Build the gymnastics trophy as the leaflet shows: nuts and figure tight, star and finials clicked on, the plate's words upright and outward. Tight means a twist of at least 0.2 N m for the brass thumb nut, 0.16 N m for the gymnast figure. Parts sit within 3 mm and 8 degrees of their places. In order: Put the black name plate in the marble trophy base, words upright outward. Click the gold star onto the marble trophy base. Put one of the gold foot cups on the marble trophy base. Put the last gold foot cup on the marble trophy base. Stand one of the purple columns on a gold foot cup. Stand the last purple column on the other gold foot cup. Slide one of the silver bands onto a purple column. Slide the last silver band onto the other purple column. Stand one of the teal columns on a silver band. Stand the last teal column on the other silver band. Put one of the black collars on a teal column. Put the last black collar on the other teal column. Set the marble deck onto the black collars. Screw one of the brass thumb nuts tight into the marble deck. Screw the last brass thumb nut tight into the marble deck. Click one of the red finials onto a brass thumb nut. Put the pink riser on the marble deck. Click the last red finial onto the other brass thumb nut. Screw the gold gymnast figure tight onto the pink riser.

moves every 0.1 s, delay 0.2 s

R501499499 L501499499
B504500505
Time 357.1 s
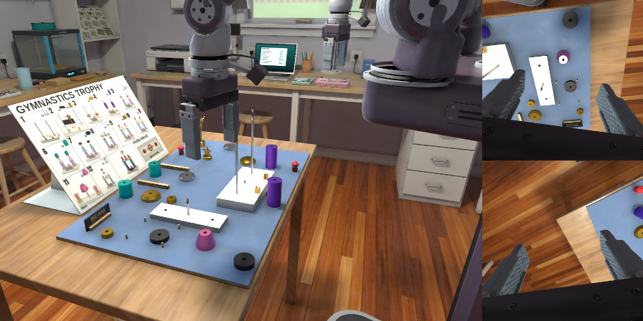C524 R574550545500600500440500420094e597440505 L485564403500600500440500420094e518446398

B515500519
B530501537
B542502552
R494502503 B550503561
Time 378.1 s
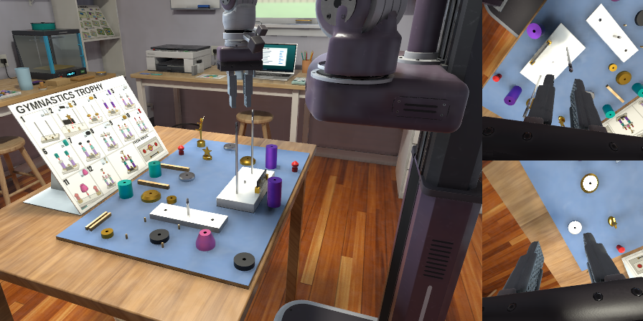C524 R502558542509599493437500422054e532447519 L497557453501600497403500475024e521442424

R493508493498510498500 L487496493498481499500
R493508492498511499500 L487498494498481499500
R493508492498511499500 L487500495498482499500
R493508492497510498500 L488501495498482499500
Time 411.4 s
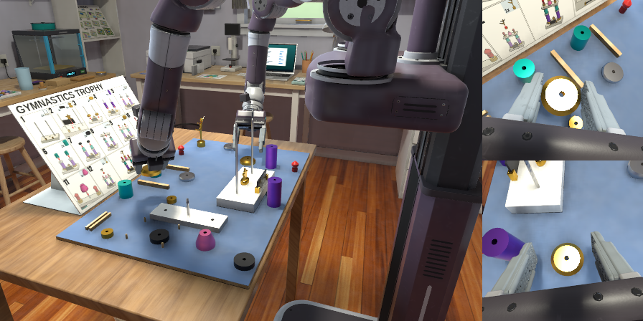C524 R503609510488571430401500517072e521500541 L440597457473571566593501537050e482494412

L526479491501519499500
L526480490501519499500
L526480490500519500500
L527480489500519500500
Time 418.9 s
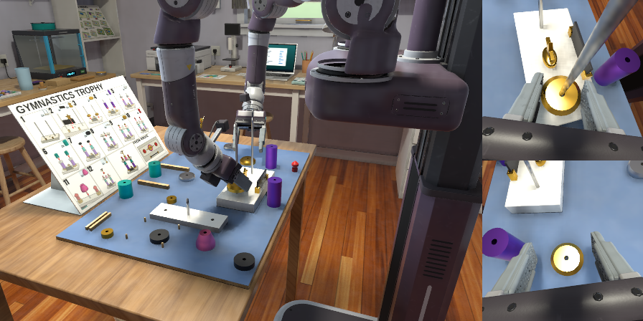C524 R503609510488571430401500517072e521500540 L497608452548571552574500433050e476499419

L501504499
L501503499
hold
hold
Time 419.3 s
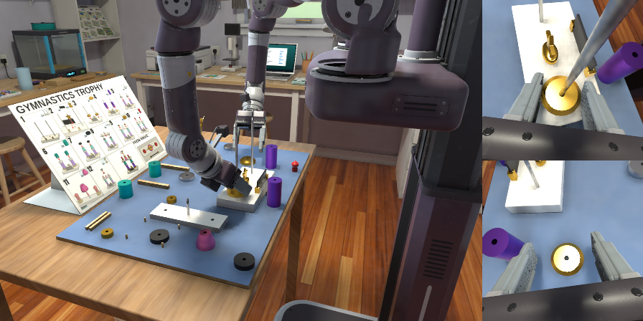C524 R503609510488571430401500517072e521500540 L497611452547571553574500433050e476501419

L501500499500500500514
L501500499500500500512
hold
hold
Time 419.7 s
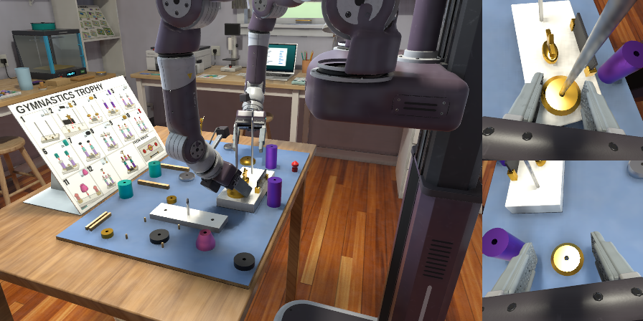C524 R503609510488571430401500517072e521500541 L497611452547571553574500433061e476502419

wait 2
L500499499
L498496497
L496493495
L494490493
L492487491
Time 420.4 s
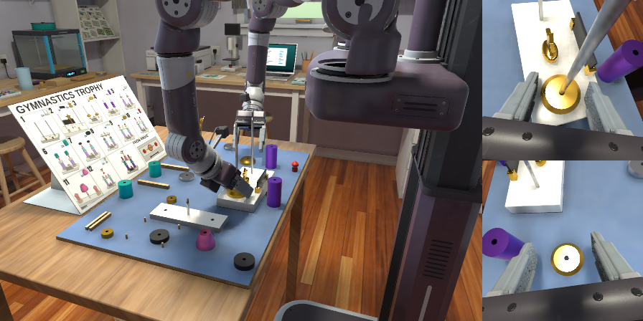C524 R503609510488571430401500517072e521500540 L497611451547571552574500433062e475501418

L490483488
L490480486500500500492
L492479484500499500500
L496480483500497500500
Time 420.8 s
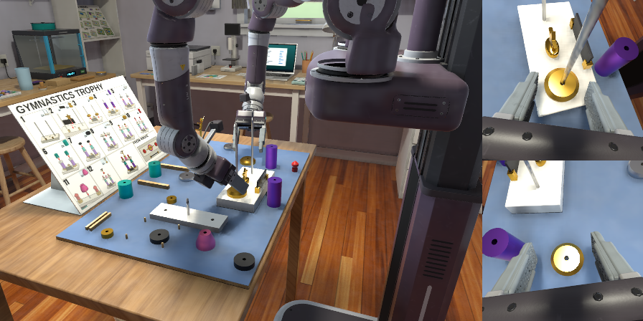C524 R503609510488571430401500517072e521500541 L493606448547571553575500433062e474496414

L506483482500492500500
L517486483500488500500
L525489483500486499500
L528491485500485499500
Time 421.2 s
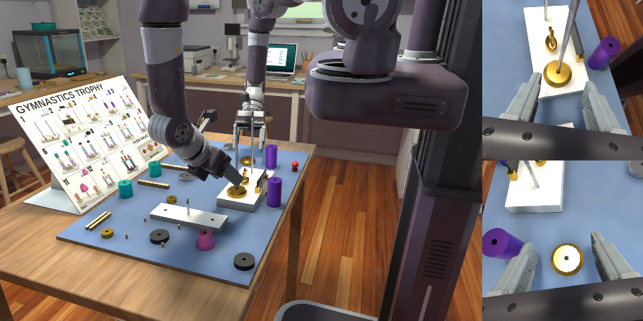C524 R503609510488571430401500517072e521500541 L491598441543571555579500438054e474488407

L529494490500485500500
L529497497500486500500
L528501506500488500500
L526504513500490500500
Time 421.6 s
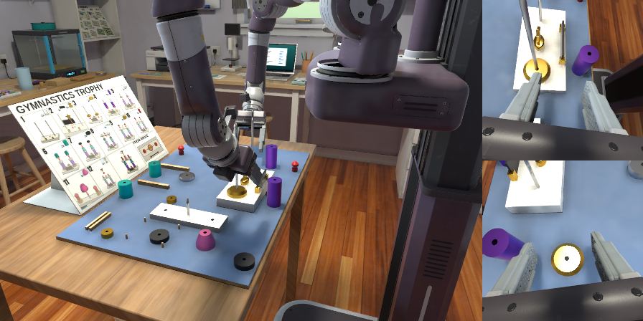C524 R503609510488571430401500517072e521500541 L501594435532571563589500454054e480484397

L522506517500492500500
L519506517500494500500
L515505517
L511504518
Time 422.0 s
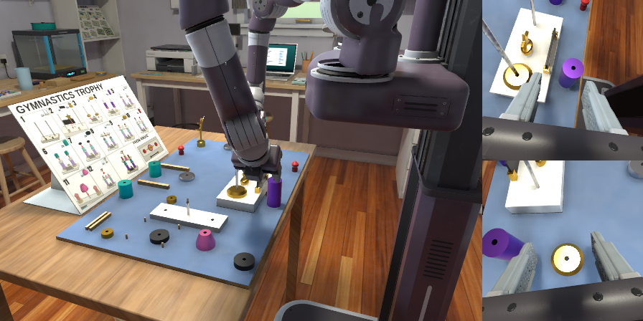C524 R503609510488571430401500517072e521500540 L512595438521571567595500470054e485488400

L508503517501499500500
L507503513
L504501508
L502500503
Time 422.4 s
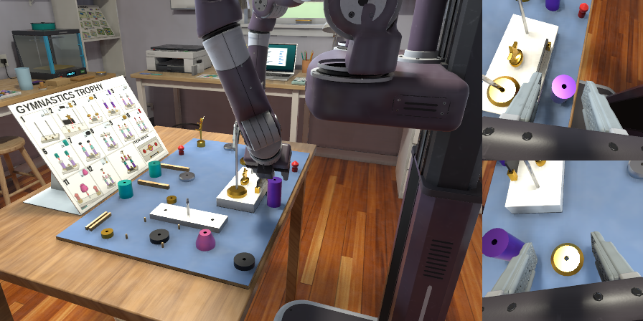C524 R503609510488571430401500517072e521500540 L518598447518571568597500474054e489491411

hold
hold
L501499500
hold
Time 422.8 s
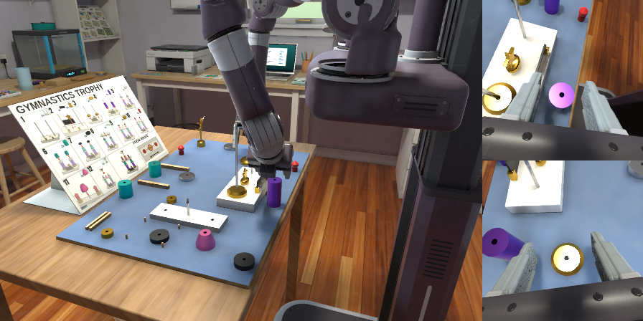C524 R503609510488571430401500517072e521500540 L519599449518571568597500474054e490492415

hold
R501500500
R501502499
R500507499
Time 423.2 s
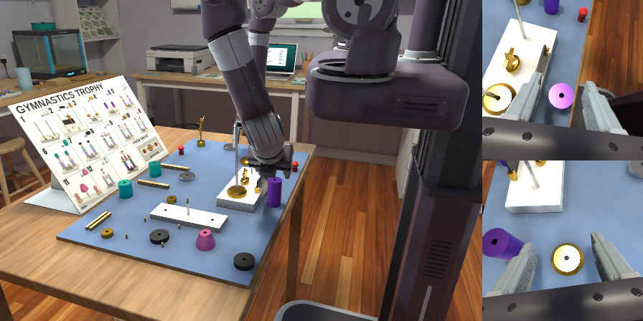C524 R503609510488571430401500517072e521500540 L519599449518571569597500474054e490491415

R500511499
R500513500
R500513500
R501511500
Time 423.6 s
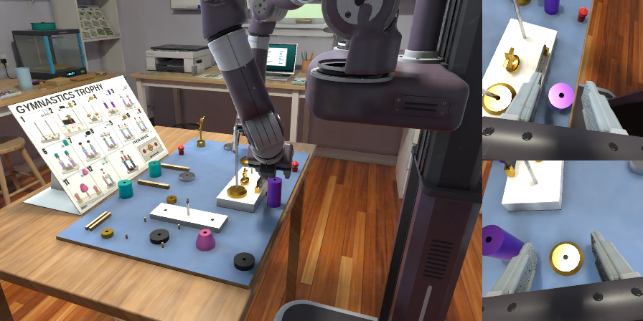C524 R503612510488571430401500517072e521503541 L519599449518571569597500474054e490491415

R501508500
R501504500
R501502499
hold
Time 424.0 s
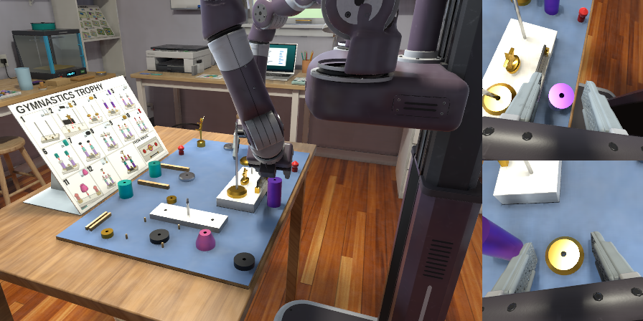C524 R503617511488571430401500517072e521508541 L519599449518571569597500474054e490491415

hold
R500499499500500501460
R501499499500500501460
R501499500500500500460
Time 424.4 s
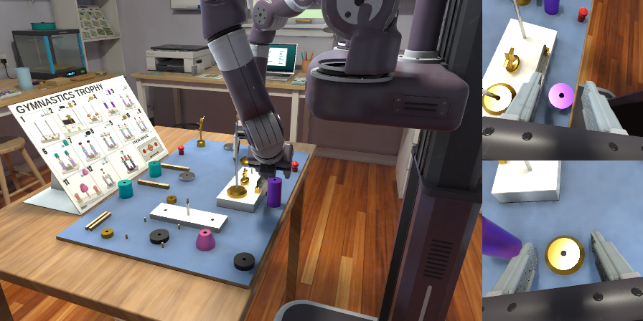C524 R503617511488571430401500517072e521509541 L519599449518571569597500474054e490491415

R501499500500501500490
R500499499500500500490
R500499499501500500490
hold
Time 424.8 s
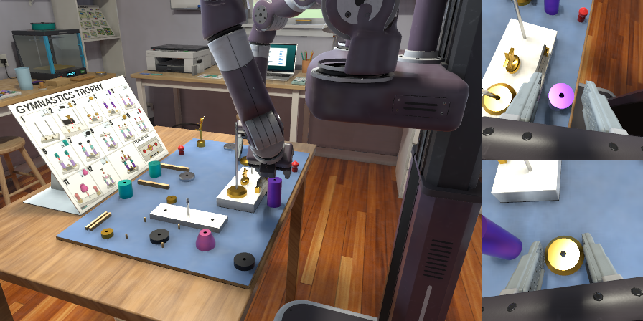C524 R503617511488571430402500517050e521509541 L519599449518571569597500474054e490491415

R501499499500500500500
hold
hold
hold
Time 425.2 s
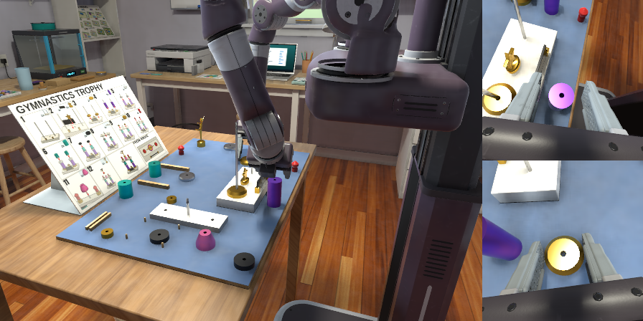C524 R503617510488571430402500517050e521509541 L519599449518571569597500474054e490491415

hold
R500498500
R500495500
R500491499
R501486499
R502480499
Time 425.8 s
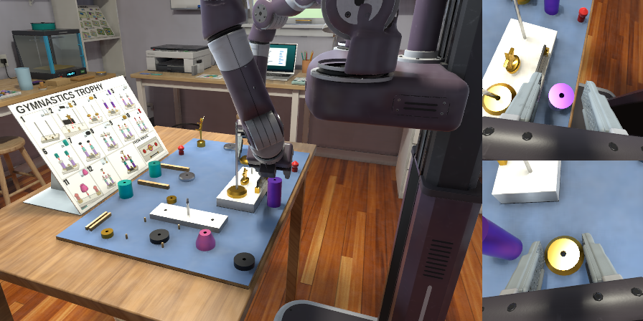C524 R503616511488571431402500517050e521508541 L519599449518571569597500474054e490491415

R502471499
R501464498
R500459495500498500500
R500456491499497500500
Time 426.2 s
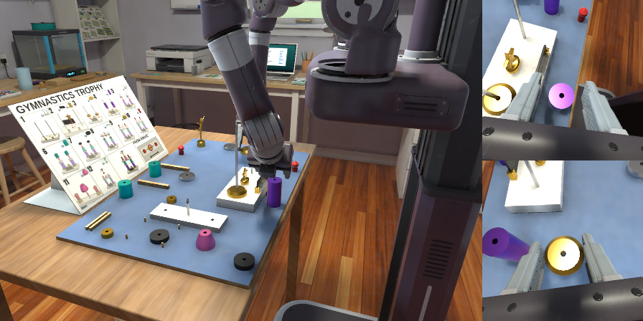C524 R504607511487571431402500518050e521500541 L519599449518571569597500474054e490491415

R501455486499495500500
R502456482499494499500
R503457481499493499500
R503457482499492500500
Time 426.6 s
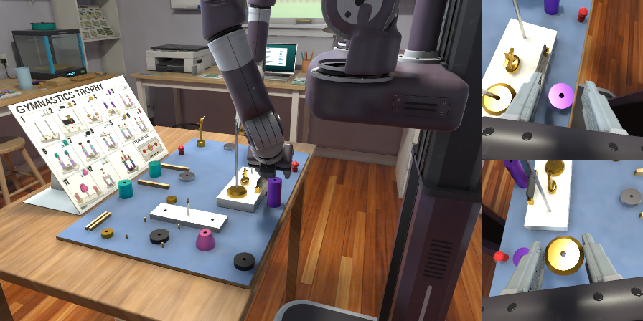C524 R503591508490571431401499514050e522483537 L519599449518571569597500474054e490492415

R503457483499493500500
R504458482499493500500
R503464480499494500500
R503471479499494499500
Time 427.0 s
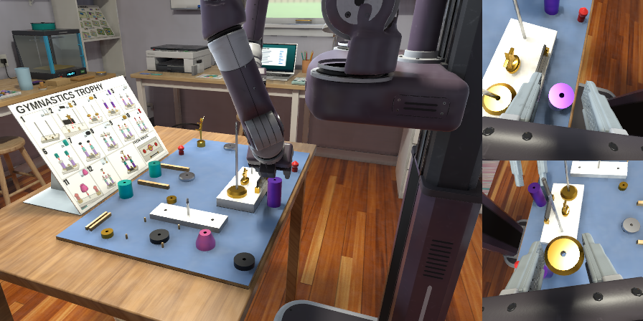C524 R504571500497571430400499504050e523466528 L519599449518571569597500474054e490491415

R503482478
R503492479499498500500
R503499482
R502501486
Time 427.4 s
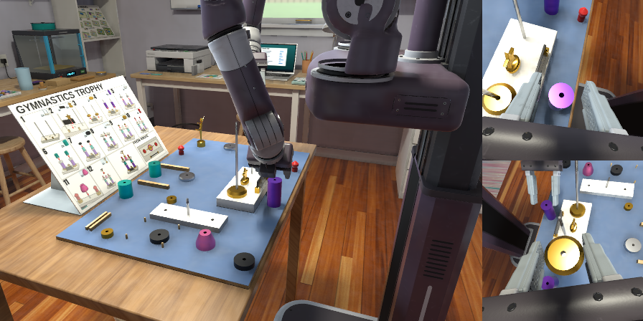C524 R505561491502571430400500497050e524456520 L519599449518571569597500474054e490491415

R501500491
hold
R501499499
hold
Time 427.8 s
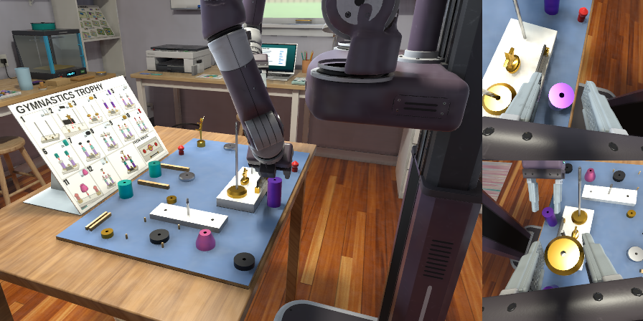C524 R506561486502571429400500497050e523455516 L519599449518571569597500474054e490491415

hold
R501499498
R500499496
R501499492
R501499489
R501500486
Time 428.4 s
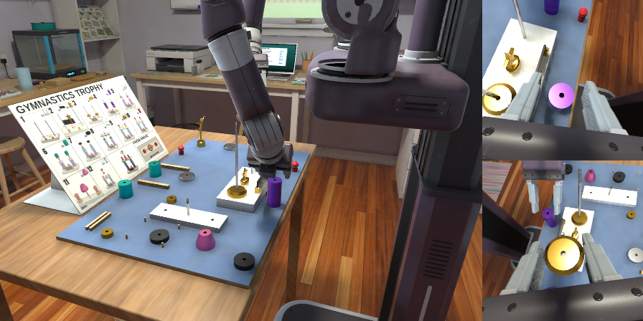C524 R506561485502571429400500496050e523455516 L519599449518571569597500474054e490491415

R501500485
R501500486
R501500487
R501501492
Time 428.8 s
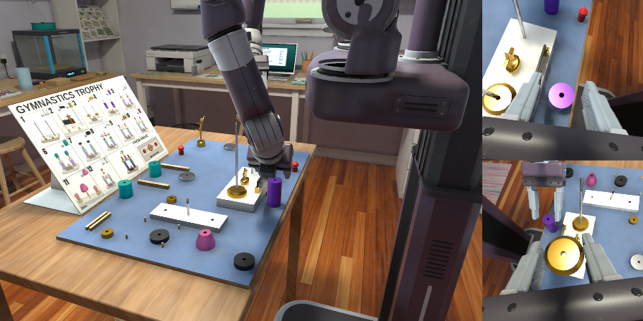C524 R506562479503571430400500496050e522455512 L519599449518571569597500474054e490491415

R501501496
R501503498
R501504499
R501504500
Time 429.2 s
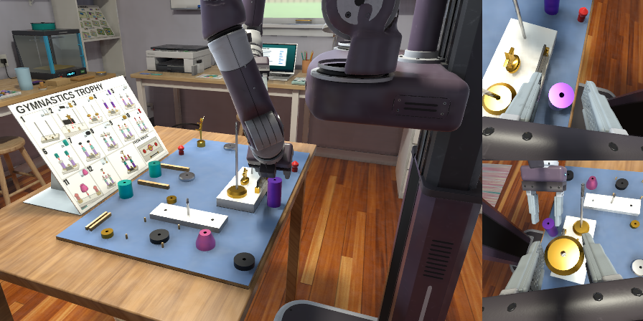C524 R506562476502571429400500497050e521455510 L519599449518570569597500474054e490491415

R501504500
R501504500
R501504499
R501502499
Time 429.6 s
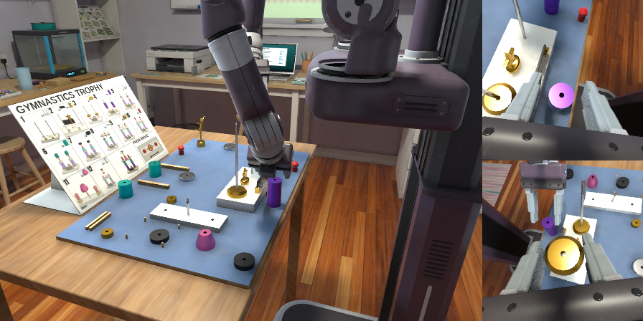C524 R506564476502571429400500496050e520456511 L519599449518571569597500474054e490491415

R501501499
hold
hold
hold
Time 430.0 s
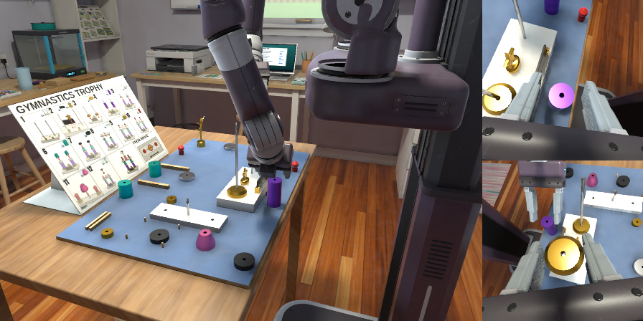C524 R506565476502571429400500497050e520457511 L519599449518571569597500474054e490491415

R501500500
R501501500
R501504500
R502507499
R502511500
R501515500
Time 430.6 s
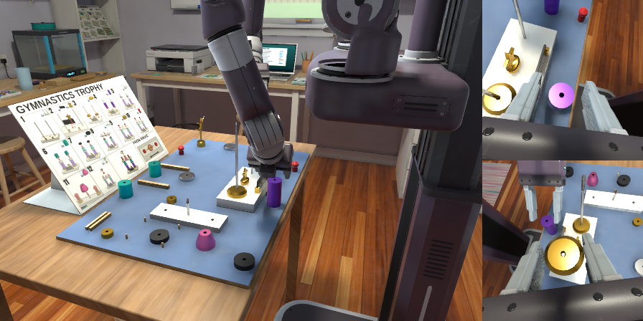C524 R506567476502571429400500496050e519458511 L519599449518570569597500474054e490491415

R501520500
R501524500
R501526500
R500526500
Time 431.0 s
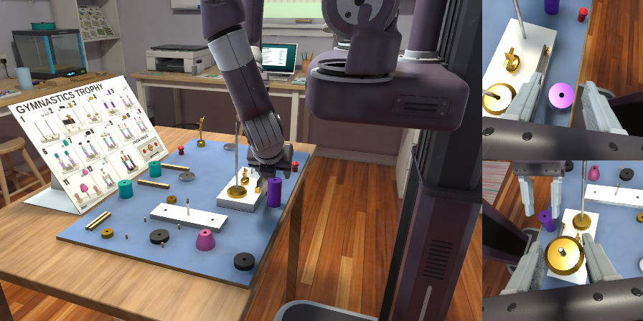C524 R506573477503571429400500496050e516464513 L519599449518571569597500474054e490491415

R501525500
R501525500
R500525500
R500525500
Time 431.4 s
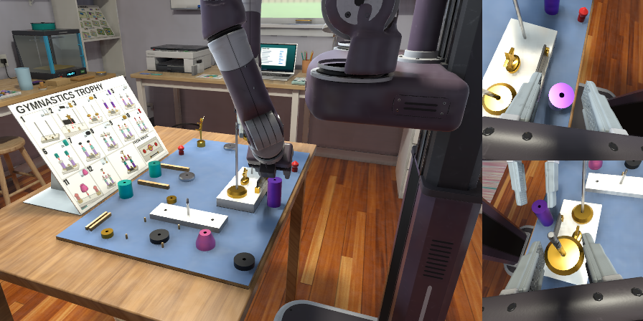C524 R506585477503570429400500496050e512475515 L519599449518571569597500474054e490491415

R501526500
R502526500
R501526500
R500525500
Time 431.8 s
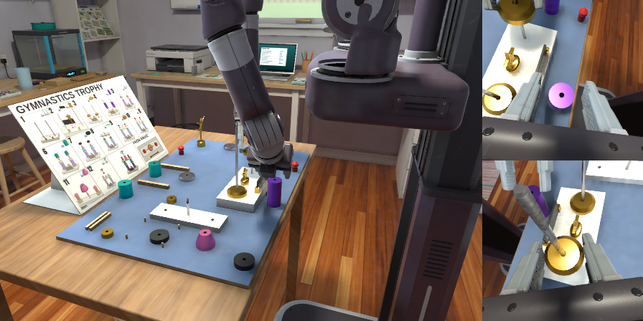C524 R506595477503570429400500496050e510486516 L519599449518571569597500474054e490491415

R500521500
R501516501
R501511501
R501507500
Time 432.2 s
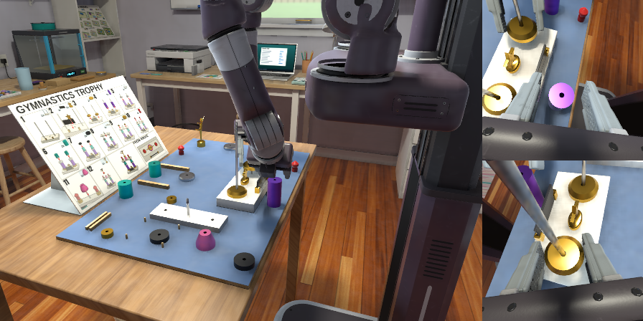C524 R506607477503570429400500496050e508496516 L519599449518571569597500474054e490491415

R501505499
R501505499
R501503500
R501501500
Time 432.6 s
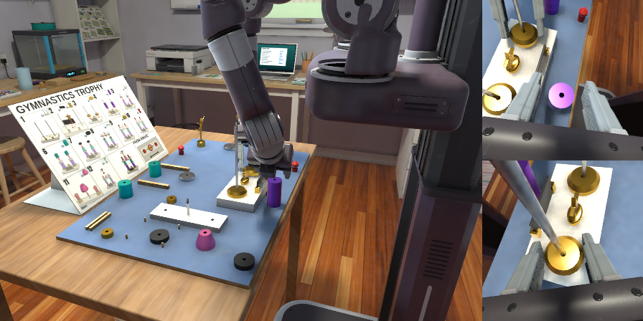C524 R506610477502571429400500496050e508500517 L519599449518571569597500474054e490491415

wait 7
L501500500
hold
hold
hold
R500500500500500500514
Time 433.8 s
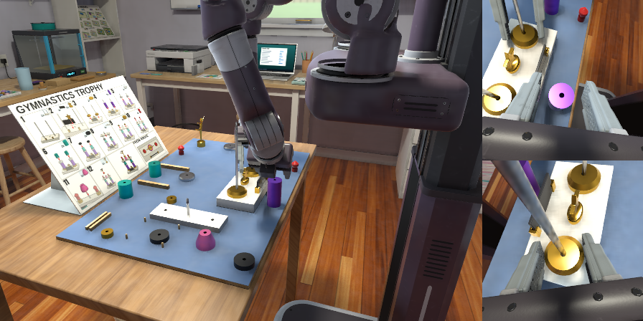C524 R506611477502571429400500497050e508501517 L519599449518570569597500474054e490492415

R500500500500500500512
R501499500
hold
hold
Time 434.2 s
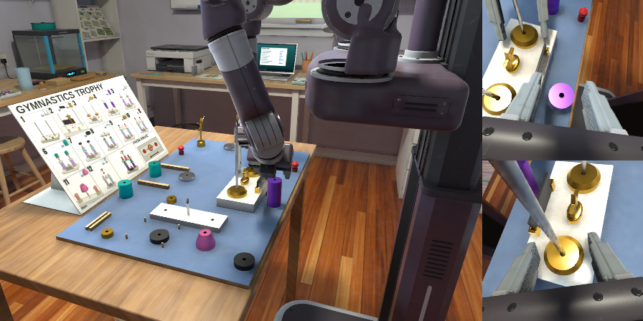C524 R506611477502571429400500497062e508501517 L519599449518571569597500474054e490492415

R500499500
R500497502
R500494504
R501491507 L501499500
R501489510
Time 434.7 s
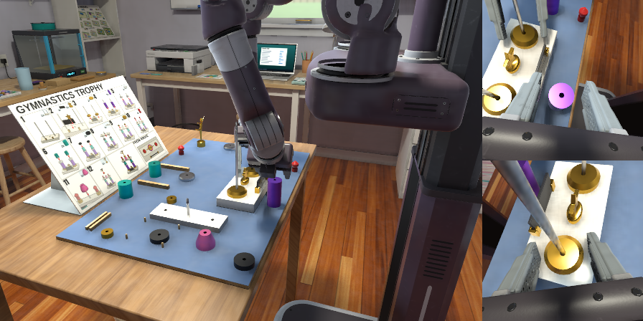C524 R506611477502571429400500497062e508501517 L519599449518571569597500474054e490492415

R501486514
R500483517
R500480519
R500478521
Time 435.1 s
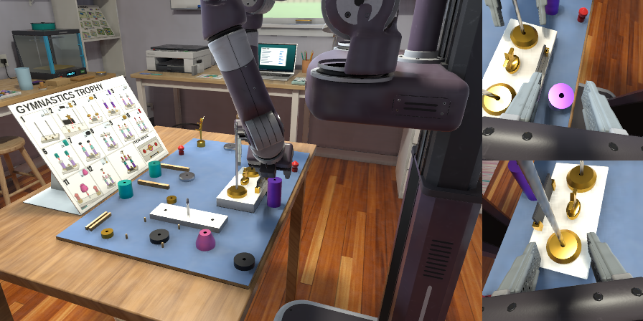C524 R506606482502571429400500497062e510496520 L519599449518570569597500474054e491492415

R503479521500501500492
R506482520500504500500
R511487518500508500500
R517493516500512499500
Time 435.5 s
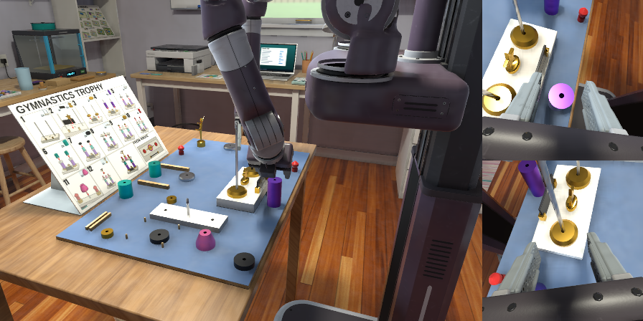C524 R506598490501571429400499498061e514488526 L519599449518570569597500474054e491492415

R522498513500515499500
R524500511500516500500
R522502510500515500500
R519504508500513500500
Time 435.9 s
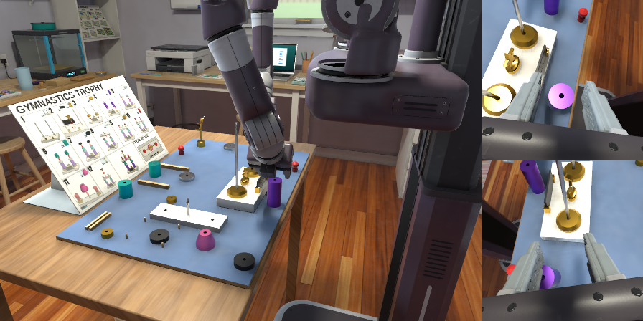C524 R512594498490571430401500514054e523485535 L519599449518570569597500474054e490492415

R514507505500509500500
R508508502500505499500
R503507501
R501504500501500500500
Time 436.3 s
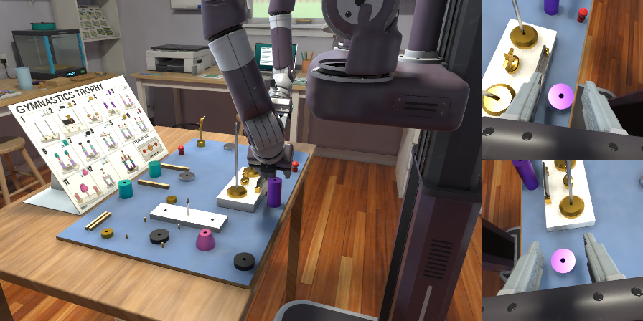C524 R520596501476570433405499533054e533487542 L519599449518571569597500474054e490492415

R501502499
hold
hold
hold
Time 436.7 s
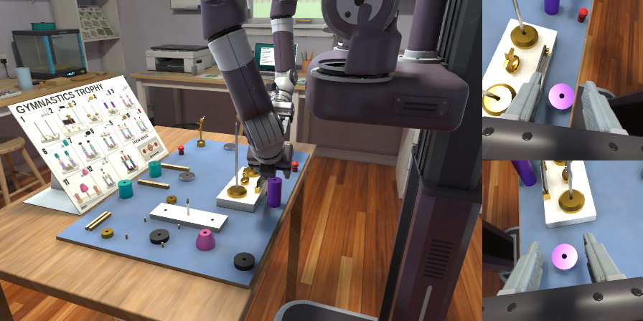C524 R521599502476571434406500534054e534489543 L519599449518571569597500474054e490492415

L501501499
L501502499
L502505499
L503508500
